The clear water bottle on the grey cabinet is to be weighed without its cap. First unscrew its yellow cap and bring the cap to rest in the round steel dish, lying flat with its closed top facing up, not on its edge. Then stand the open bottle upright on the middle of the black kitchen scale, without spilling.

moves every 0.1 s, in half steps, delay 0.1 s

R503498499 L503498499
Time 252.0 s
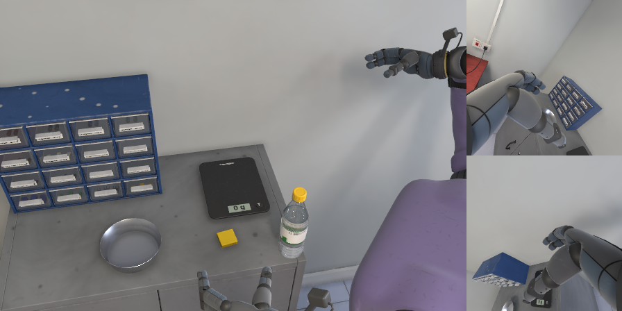C543 R587647483405525481488527596082t517489604i526592607m507592607e661677518 L502662351483527595598500518083t517511604i526408607m507408607e533720282

R505492498 L505492498
R506480497e486492501 L506480497e503484499
R506466497e479480500 L506464497e505470498
R506454497501500503500e483470498 L506452497501500503500e509458496
R506444497e485464494 L505446498e512446490
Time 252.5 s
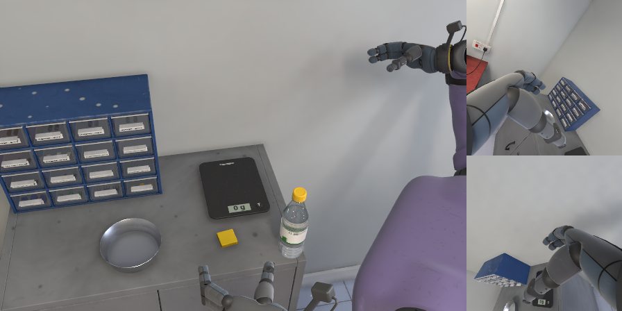C543 R588642482405525481488527596082t517489604i526592607m507592607e659674518 L503656350483527595598500517083t517511604i526408607m507408607e533715282

R503454499e489468494 L503454499e512452490
R502462501e493470496 L500460500e510458494
R502460501e497468496 L502458501e510456494
R503454499500500500500e498464495 L503454499e510452494
R502456501e498464495 L503456499e510454494
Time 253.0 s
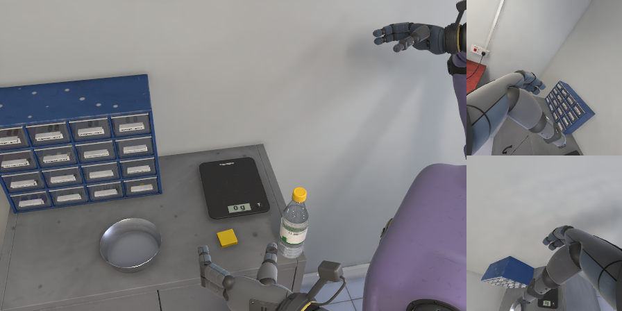C543 R588629482405525481487527596082t517489604i526592607m507592607e657665516 L503644350483526595598501517083t517511604i526408607m507408607e537702280

R499458502e498466495 L500456500e510454494
R499460502e497466496 L499458502e510454494
R500464500e497470496 L500462500501500498500e506460497
R501474503500500500500e501476498 L500474500e501474503
R499488502e497490501 L501488503e497490505
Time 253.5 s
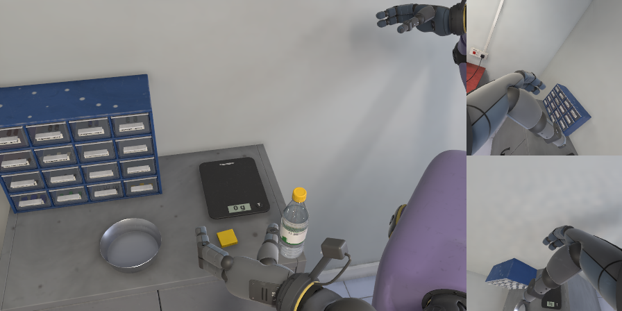C543 R588619482405525481487527596082t517489604i526592607m507592607e657655515 L503633350483526595598500517083t517511604i526408607m507408607e539690278

L501498503
R502500501
hold
R505494498500500500500
hold
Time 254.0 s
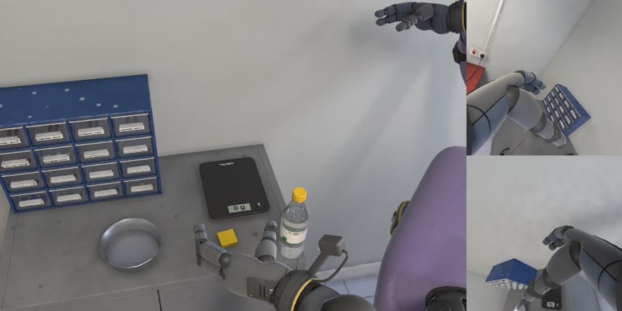C543 R587619483405525481488527596082t517489604i526592607m507592607e657654515 L502633351483526595598500517083t517511604i526408607m507408607e538690279

hold
hold
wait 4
Le495502504
Le490504510
Le489504512
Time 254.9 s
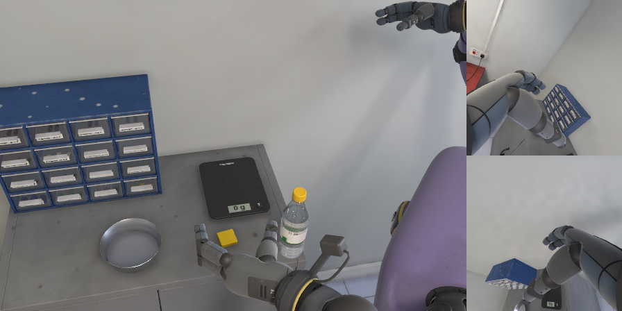C543 R587619483405525481488527596082t517489604i526592607m507592607e657654515 L502633351483526595598500517083t517511604i526408607m507408607e538690280

R503498499 Lt500496501i500505500m500505500e484508517
R497508496502498501500e508504502 L503506511496504500500t500489501i500512500m500512500e483508518
R488520493501494503500e520510506 L502516526491512500500t500489501i500512500m500512500e488506514
R478534490503488504500e516522508 L506526548487522502500i500506500m500506500
R466550487504482505500 L509534568484532505500t500487501i500507500m500503500
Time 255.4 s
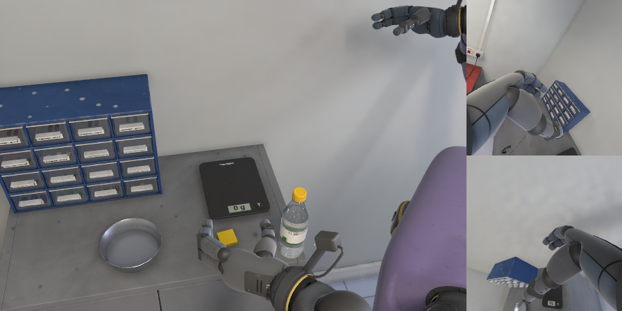C543 R585622482406524478484526595082t517489604i526592607m507592607e659655515 L502636355489531595599501511065t517500606i526419607m507419607e534691284

R457562484504478505500 L514536584477538508500t500496500i500503500m500503500
R452570479505476507500e495562513 L520534590476542512500t501484500i500512500m500506500e479480523
R453572477505474507500e494564515 L529530590475542516500t500502500i500502500m500502500e458492553
R453572477505474507500 L533526590476542519500e447502574
R455576478505474507500 L537524588477540522500
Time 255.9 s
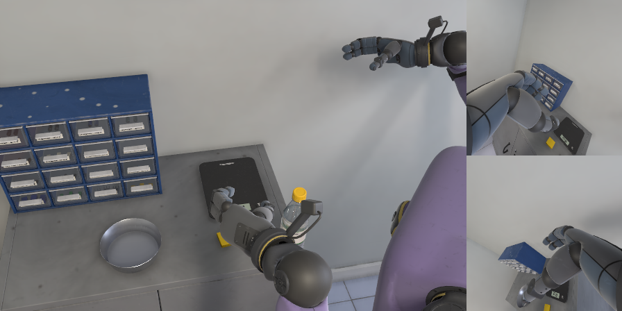C543 R572640476411521459462520590082t517489604i526592607m507592607e659669519 L508647379519551584596510473049t517490606i526426607m507426607e529689290

R458576477507474508500 L540522583476538523500t500503499
R462578473507474508500 L542520579475536525500
R463578471505476507500 L544520575474536527500
R465578472506476506500 L546522570473534529500
R466580470506474506500 L546522567475534530500
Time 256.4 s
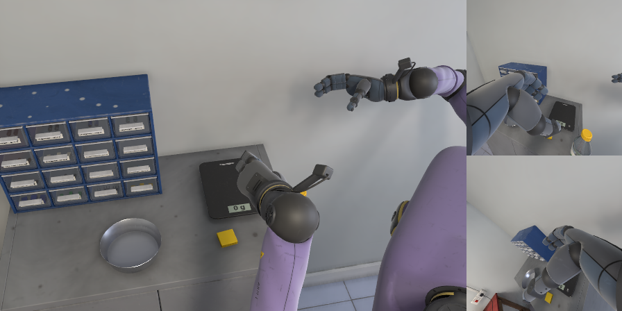C543 R560662469422518440441512580082t517489604i526592607m507592607e659685520 L519654400530575559576519438055t517495605i526424607m507424607e518687312

R470582471505474507500 L546520563475532530500e485474571
R474582468505474507500 L544522558474530531500e490466565
R479582466505476507500 L541524554473530533500
R479582466505476507500 L541524551471528532500
R483582464506478506500 L536524547470526534500
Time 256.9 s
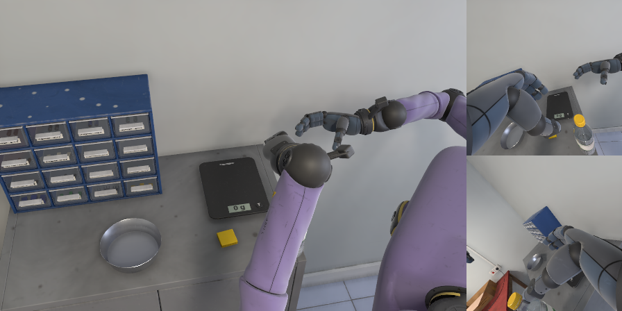C543 R553685460438517423423504563082t517489604i526592607m507592607e658700518 L530662416517594529548518414055t517495605i526424607m507424607e514679332

R489582462504484505500 L533524540472524535500
R492584460502492501500e489576469 L528526533470522534500
R496582461e493596453 L523526528470520534500
R499576463e502596446 L520534527475516530500
R502568467e506584446 L517544523483512523500
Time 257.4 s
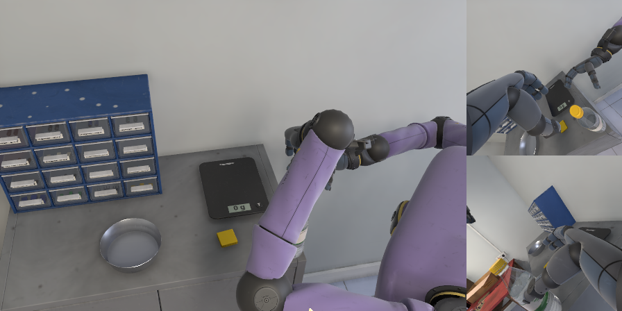C543 R550708450445517418417500555082t517489604i526592607m507592607e655719510 L537670426489599501524504403055t517495605i526424607m507424607e515670349

R501550473e506562455 L511542513492506511500
R501532480e505542464 L504534505496502503500
R501514489e503522481 L503518499
R502504496
hold
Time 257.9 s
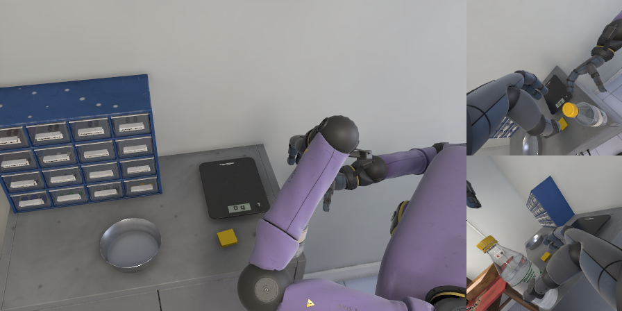C543 R550718445445517418417500556082t517489604i526592607m507592607e657734500 L539679428481598495520499402055t517495605i526424607m507424607e516672353

hold
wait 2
R502494496 L502496496
hold
L504496497
hold
